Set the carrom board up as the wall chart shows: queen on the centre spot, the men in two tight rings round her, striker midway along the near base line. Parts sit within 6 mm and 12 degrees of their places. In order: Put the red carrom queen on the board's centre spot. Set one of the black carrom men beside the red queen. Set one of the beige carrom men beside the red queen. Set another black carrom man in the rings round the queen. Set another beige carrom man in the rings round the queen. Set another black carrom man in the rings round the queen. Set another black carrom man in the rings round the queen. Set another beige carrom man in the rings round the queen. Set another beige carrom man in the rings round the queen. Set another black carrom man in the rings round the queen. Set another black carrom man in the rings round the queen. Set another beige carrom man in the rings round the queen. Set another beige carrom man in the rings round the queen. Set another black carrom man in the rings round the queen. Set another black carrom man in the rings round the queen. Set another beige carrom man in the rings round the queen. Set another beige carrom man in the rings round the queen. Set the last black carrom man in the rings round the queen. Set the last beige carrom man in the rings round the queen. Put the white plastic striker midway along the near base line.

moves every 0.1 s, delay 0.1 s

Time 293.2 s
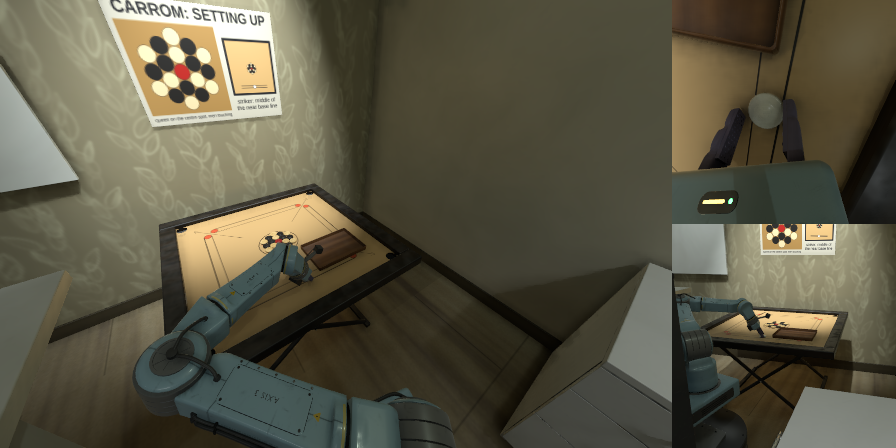C535 R473656392527586542584500446047e431604294

R491480507501493500500e502491499
R487476510501490499500e503490500
R483470512501487499500e505484501
R483462513502487500500e507478502
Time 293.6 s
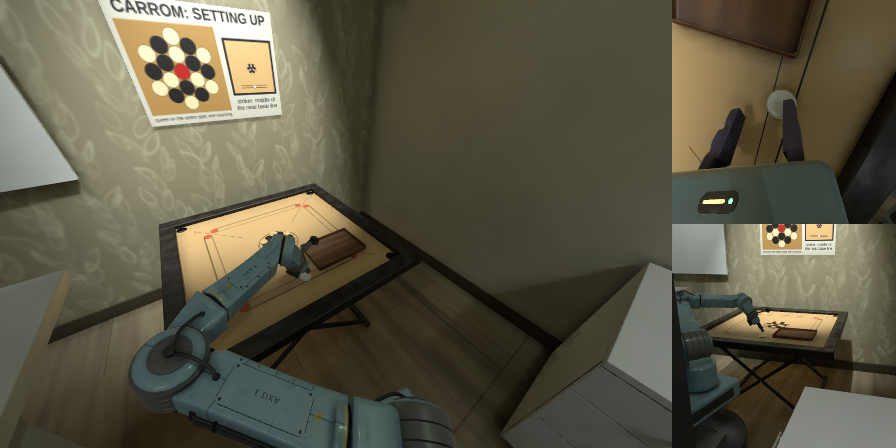C535 R468646395523586546590500457047e432598294

R483457514502487500500e508475502
R483453514502487500500e511472504
R483451513501487499500e513471504
R483448513502487499500e514471506
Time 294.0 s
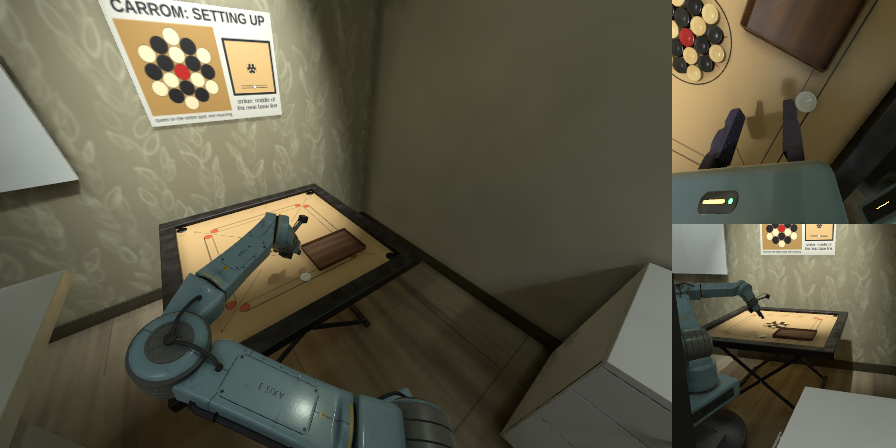C535 R461627401513584552597500475047e437586295

R483448514502486500500e515472507
R483450514502486500500
R482453513501487500500
R482467513502487501500
